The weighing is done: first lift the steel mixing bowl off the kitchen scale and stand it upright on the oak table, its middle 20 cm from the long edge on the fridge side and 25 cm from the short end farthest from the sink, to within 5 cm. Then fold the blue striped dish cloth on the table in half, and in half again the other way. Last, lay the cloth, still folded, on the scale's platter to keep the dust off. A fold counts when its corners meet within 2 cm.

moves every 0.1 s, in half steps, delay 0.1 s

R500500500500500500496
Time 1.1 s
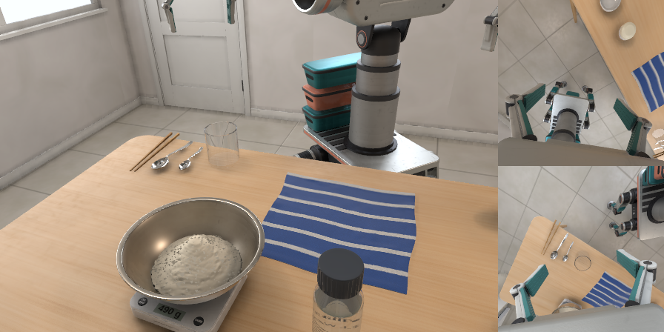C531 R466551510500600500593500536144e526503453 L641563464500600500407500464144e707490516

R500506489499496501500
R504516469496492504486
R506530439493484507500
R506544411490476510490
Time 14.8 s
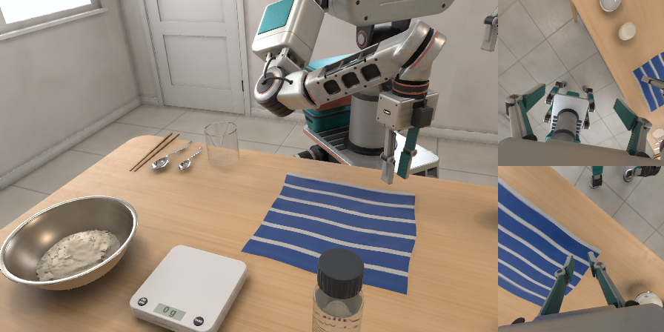C531 R573617426498600499592502540032e512585475 L641563464500600500407500464144e707489516

hold
hold
hold
R500500500500500500500
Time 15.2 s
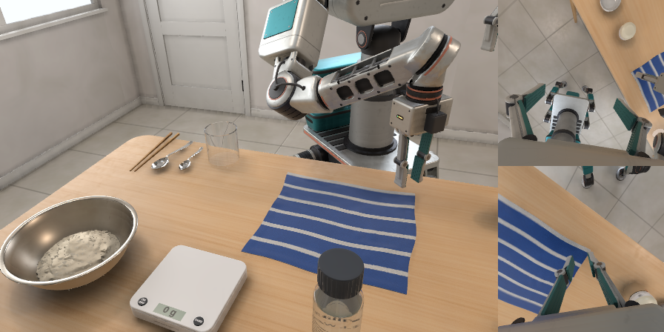C531 R579619426500600500593500537032e519588475 L641563464500600500407500464144e707490516

R500500500
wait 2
R500514500
R499534501
R500550503e512532530
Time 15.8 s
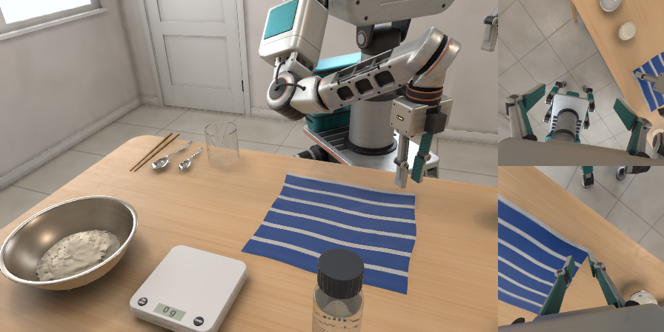C531 R579620426500600500593500537032e519589475 L641563464500600500407500464144e707490516

R500556503e513534531
R500552500
R499546501
R500532500
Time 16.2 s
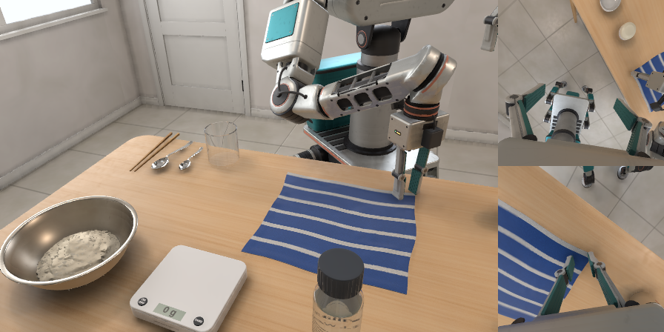C531 R579628426500600501593500537032e521594479 L641563464500600500407500464144e707490516

hold
R499520501
hold
hold
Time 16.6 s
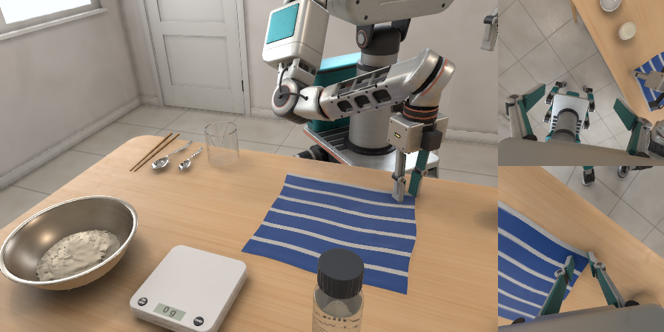C531 R579629426500600500593500537032e522595481 L641563465500600500407500464144e707490516

hold
R499514501
R501510501501500501490
R506508503500500500490
R508508503500500500490
R510510504
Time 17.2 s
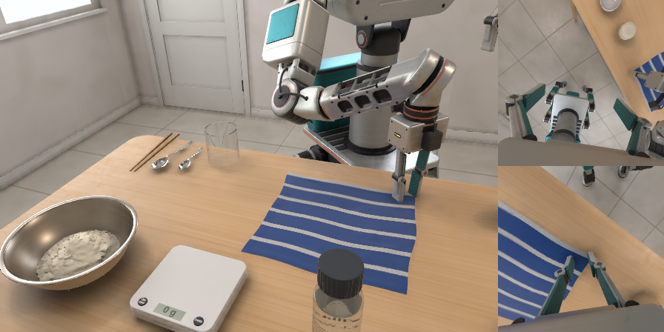C531 R579629426500600500593500537031e522595480 L641563464500600500407500464144e707490516

R504508504501500501490
R507510504501500501490
R508510503500500500490
R510510504501500499490
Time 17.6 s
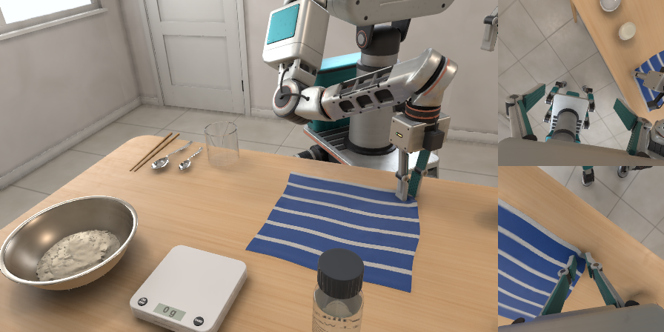C531 R580629427500600500593500537020e523595481 L641563464500600500407500464144e707490516

R507508504500500500494
R507508504501500499494
R504508504500498500494
R499498501
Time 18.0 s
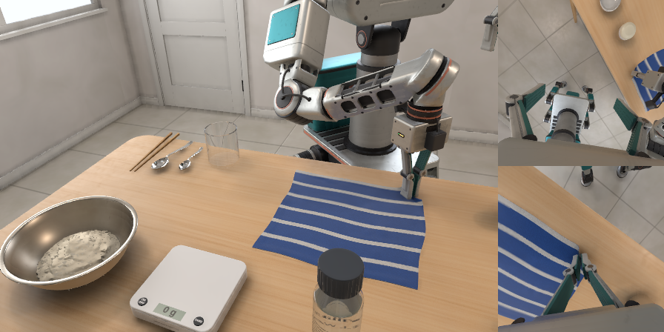C531 R581630427500600500593500537003e524596481 L641563464500600500407500464144e707490516

R494488500
R492478497
R490472496
R492478497
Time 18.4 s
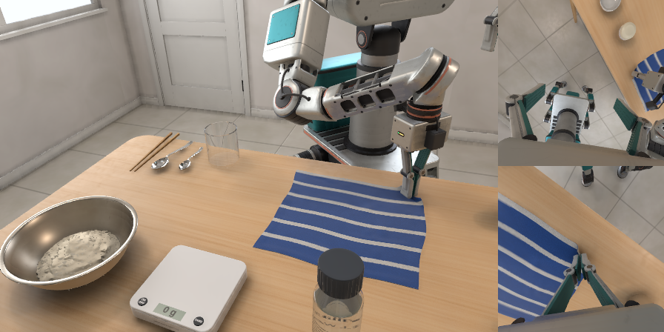C531 R581628427500600500593500537002e523595480 L641563464500600500407500464144e707490516

hold
hold
hold
hold
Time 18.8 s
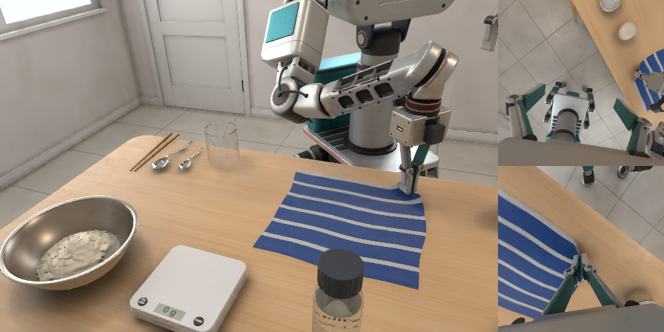C531 R580626427500600500593500537002e522593479 L641563464500600500407500464144e707489516

hold
R478482491
R451468480
R416468467
R389484456e433476503
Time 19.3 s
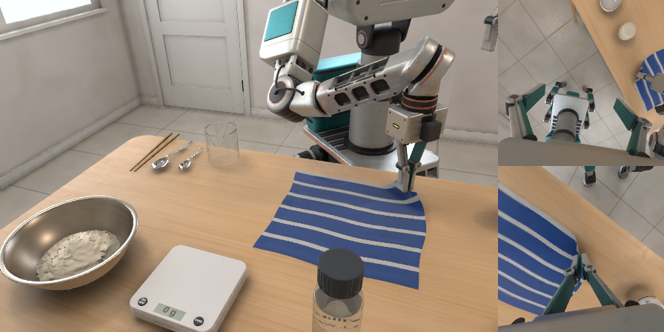C531 R576623425500600499593500537002e519592478 L641563464500600500407500464144e707489516

R371500449e433484511
R367508442501496501500e439484511
R383508426501464501500e465482501
R409504410500428500500e496478482
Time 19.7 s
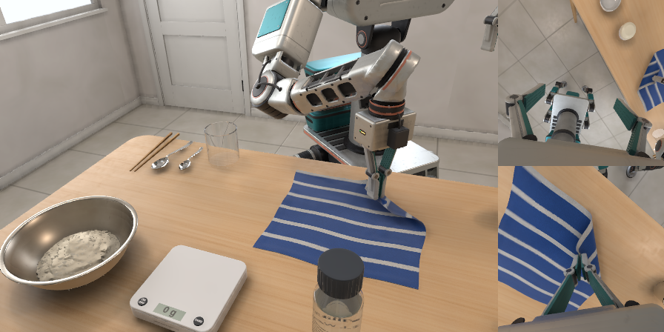C531 R556622417500600500592500539002e509589479 L641563464500600500407500464144e707490516

R439502387500394500500
R465502370500372500500
R495500356499358501500
R521500351497354500500
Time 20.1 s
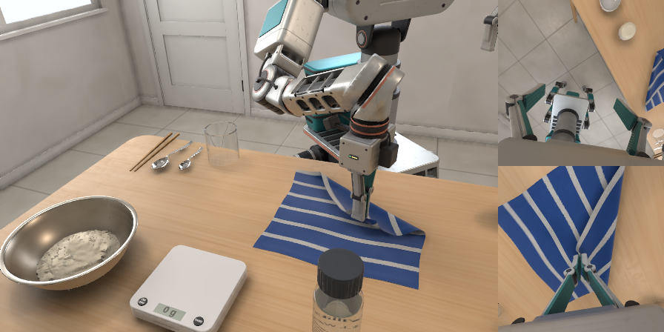C531 R546623400500600502559498581002e511583474 L641563464500600500407500464144e707489516

R547506367494360500500e635434424
R565516386494372500500e653436440
R570522414494390500500e645438455
R556518446496424501500e603452471
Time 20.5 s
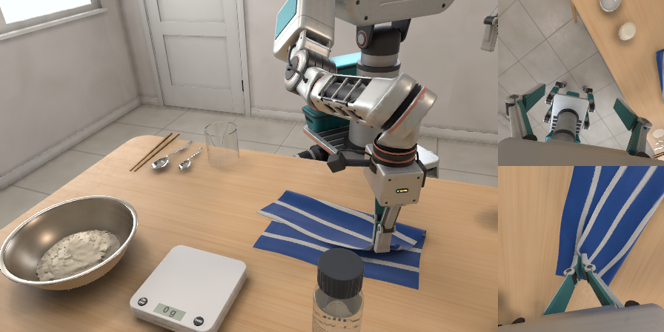C531 R552624379501600502490498599002e529571461 L641563464500600500407500464144e707489516

hold
hold
hold
hold
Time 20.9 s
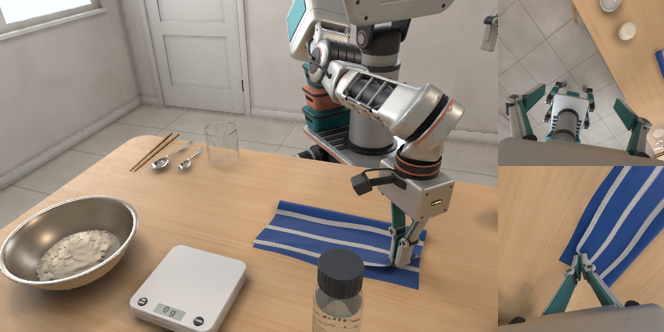C531 R557626374500600501465499594002e542565457 L641563464500600500407500464144e707490516

R503500500497498500500
hold
R500502500
R500500500500500500500
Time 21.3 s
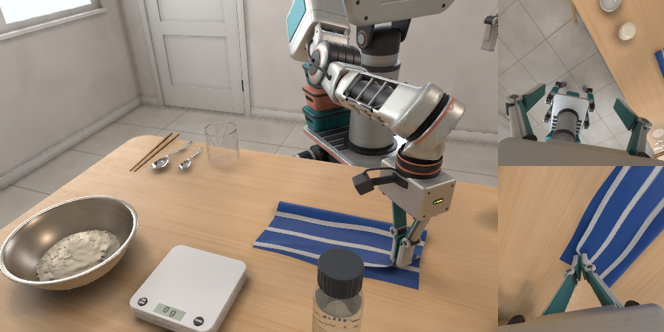C531 R558626374500600500464500593002e542566457 L641563464500600500407500464144e707490516

R499500499
R496500493500502500500
R493500490500502500540
R495500491500502500540e513486493
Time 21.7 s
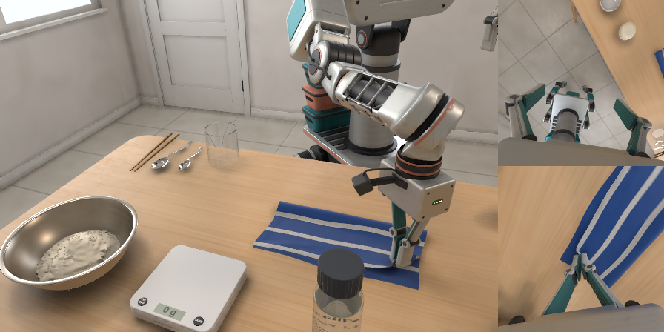C531 R557626374500600500465500594002e542566457 L641563464500600500407500464144e707490516

R496498496500502500540e514492498
R500500500500500500523e513500499
R502502496496500498500e510512504
R509500480483500494500e510536516
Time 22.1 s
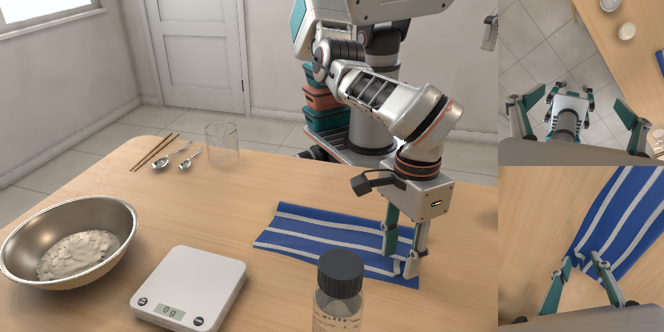C531 R557626373500600500465500594046e543564456 L641563464500600500407500464144e707489516

R515494461471500489500e512554527
R518488450462500486500e519560532
R518486444459500486500e528554532
R518490444462502486500e535542528
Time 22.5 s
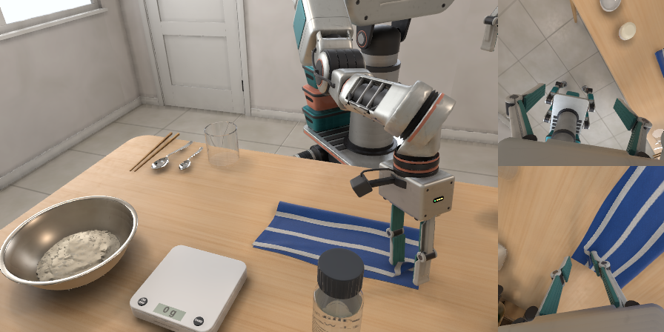C531 R559625367506599485466516593046e545570460 L641563464500600500407500464144e707489516

R515498449468502489500e539532524
R514508459475502491500e535526519
R509518472480502494500e529522516
R505518482e524514513
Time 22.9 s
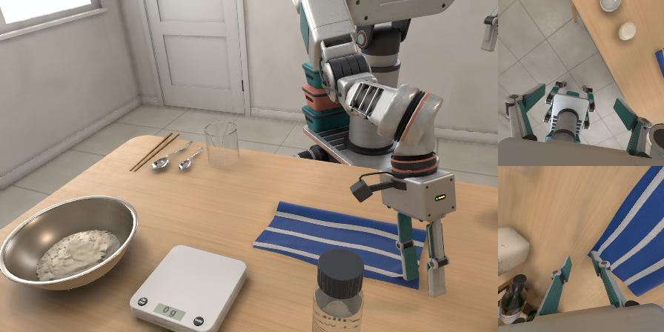C531 R562625360512594469468533589046e551575463 L641563464500600500407500464144e707490516

R502506493493500498500e520506509
R499478501e510502504
R494456511
R481440526503500503500
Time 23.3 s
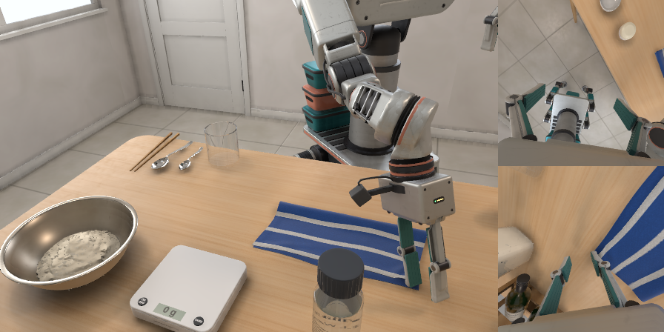C531 R562625359513593465468537587046e554577465 L641563464500600500407500464144e707489516

R465442547507500504497
R440460571513498505497
R423478593517498506500e427550528
R408494607520498506500e406556535
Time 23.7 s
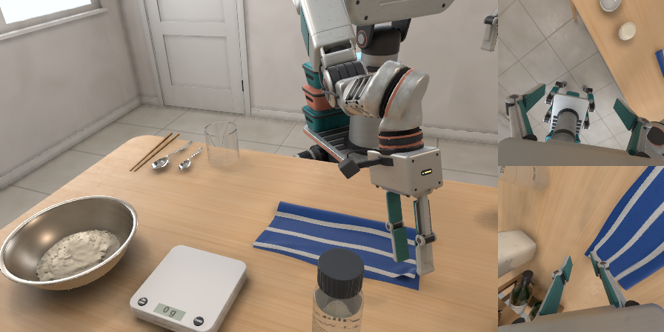C531 R556616366511594468467534588043e551580467 L641563464500600500407500464144e707489516

R404498614522498506500e389552537
R404502617522498506500e377542539
R404502617522498506497e363530542
R402504615522498506500e353518546
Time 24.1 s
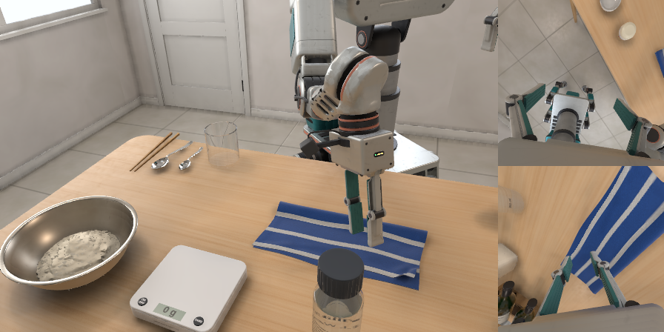C531 R541616383507597477466524591040e536589473 L641563464500600500407500464144e707490516

R401502616522498506500
R401504616524498508500
R404502617524498508500
R407502611522500506500
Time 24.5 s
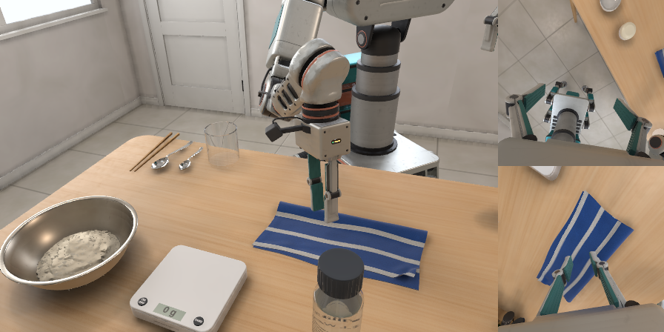C531 R526616401503599488465513593040e513592481 L641563464500600500407500464144e707490516

R416502600521500505500
R432502582517500503500
R449500562514498503500
R469500537
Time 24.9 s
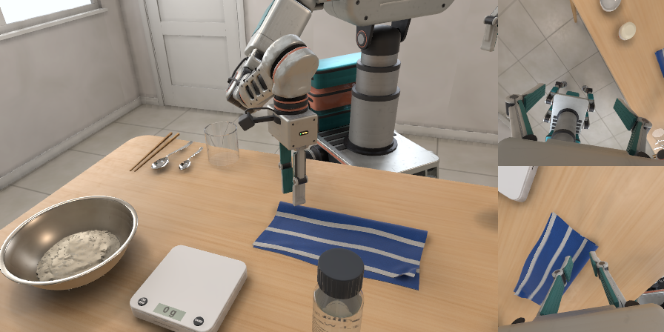C531 R513617416501600497464503593040e493589490 L641563464500600500407500464144e707490516

hold
hold
hold
R499500501
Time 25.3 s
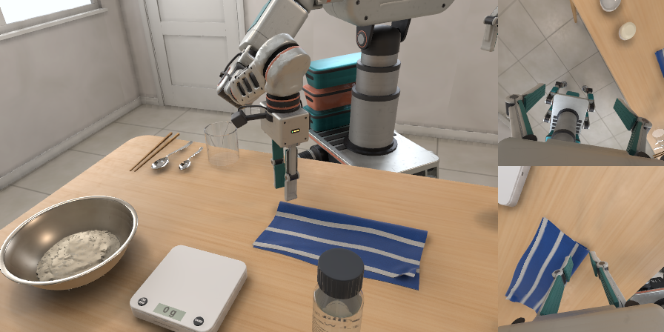C531 R511617420500600500464500593040e487586493 L641563464500600500407500464144e707490516

hold
R504500496500500500494
R517500481
R539500460500500500490
R562500435
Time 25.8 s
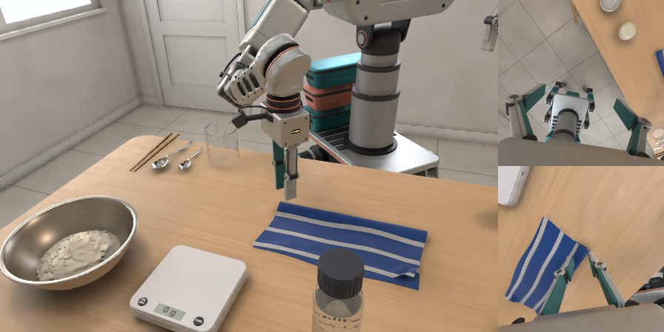C531 R511617419500600500464500593034e488586492 L641563464500600500407500464144e707490516

R583502416500500500493
R597500402e601484412
R606500394500500500493
R609500391
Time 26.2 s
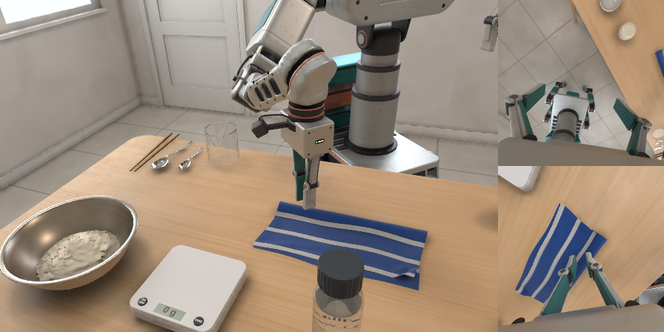C531 R522617408500600501464499593022e499585481 L641563464500600500407500464144e707489516

R610500389497500500494
R612500388
R612500391496500501494
R609502394e651420436
